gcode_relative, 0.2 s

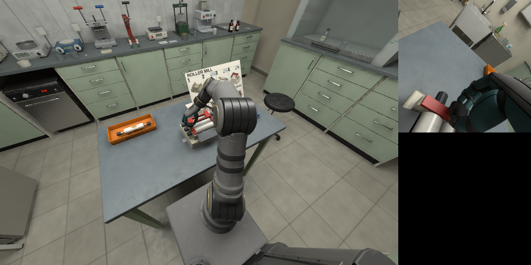R 449 -81 140, 0 -1 -100, 22 98 -1, 21, tips 12 23 104, 18 56 105, 3 56 104. Base. Head -29 50. Camera 6 120 642, 56 -32 -76, -49 -87 0

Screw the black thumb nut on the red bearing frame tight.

G91 G1 X-0.6 Y-0.7 Z0.0 A-0.1 B0.1 C-20.5 S6.0
